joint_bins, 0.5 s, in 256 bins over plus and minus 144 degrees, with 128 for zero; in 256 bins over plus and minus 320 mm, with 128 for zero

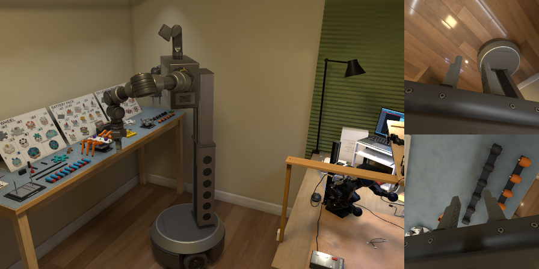R joints 96 122 -115 104 -68 -22 -13, 100 -728 133, -2 -24 -97, -99 11 0, 42. L joints 106 52 -123 116 -67 0 -39, 447 371 200, 0 0 -100, -17 -99 0, 34. Torso joints 886. Base. Camera 444 2007 900, -25 -90 -36, -96 26 0

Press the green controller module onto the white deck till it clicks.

129 129 126 104 131 134 125 98 128 128 128 128 128 128 128 79 128 128 128 128
